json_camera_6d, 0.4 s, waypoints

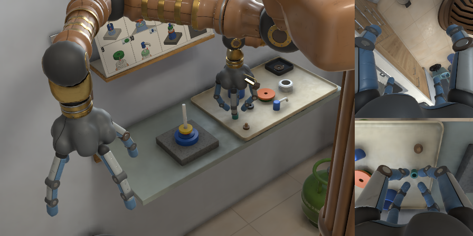R 212 -41 1777, 8 80 60, -98 -4 18, 38, tips 0 -29 179, 28 0 178, 0 29 178, -28 0 178. L -175 128 1032, 8 80 60, 68 -48 55, 195, tips 0 110 179, 110 0 179, 0 -110 179, -110 0 179. Camera 1107, -8 -80 -60
{"right": {"position": [0.212, -0.041, 1.777], "rotation": [-0.168, 0.605, -0.779, -0.982, -0.036, 0.184], "gripper": 0.038, "thumb": [0.000, -0.029, 0.179], "index": [0.028, 0.000, 0.178], "middle": [0.000, 0.029, 0.178], "ring": [-0.028, 0.000, 0.178]}, "left": {"position": [-0.175, 0.128, 1.032], "rotation": [-0.730, -0.361, 0.580, 0.678, -0.483, 0.554], "gripper": 0.195, "thumb": [0.000, 0.110, 0.179], "index": [0.110, 0.000, 0.179], "middle": [0.000, -0.110, 0.179], "ring": [-0.110, 0.000, 0.179]}}

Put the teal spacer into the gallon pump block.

{"right": {"position": [0.213, -0.035, 1.782], "rotation": [-0.167, 0.602, -0.781, -0.983, -0.035, 0.183], "gripper": 0.040, "thumb": [0.000, -0.030, 0.179], "index": [0.030, 0.000, 0.179], "middle": [0.000, 0.030, 0.179], "ring": [-0.029, 0.000, 0.179]}, "left": {"position": [-0.175, 0.128, 1.033], "rotation": [-0.724, -0.364, 0.585, 0.684, -0.486, 0.544], "gripper": 0.195, "thumb": [0.000, 0.110, 0.179], "index": [0.110, 0.000, 0.179], "middle": [0.000, -0.110, 0.179], "ring": [-0.110, 0.000, 0.179]}}
